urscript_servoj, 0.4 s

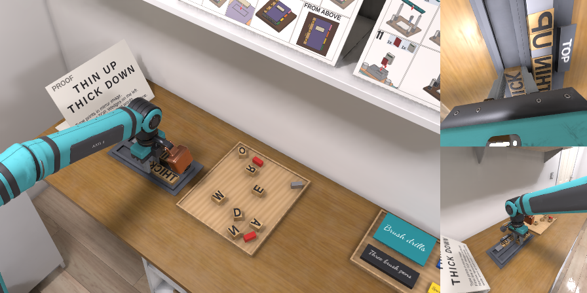R joints 6 3 105 0 71 88, 675 -60 30, 0 1 -100, 100 -7 0, 33. Base. Camera 13 -717 1137, 57 34 -75, 52 -85 1
servoj([0.0995, 0.0594, 1.8400, 0.0055, 1.2395, 1.5385])
rq_move(178)
set_base([0.000, 0.000, 0.0000])

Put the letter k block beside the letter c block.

rq_move(143)
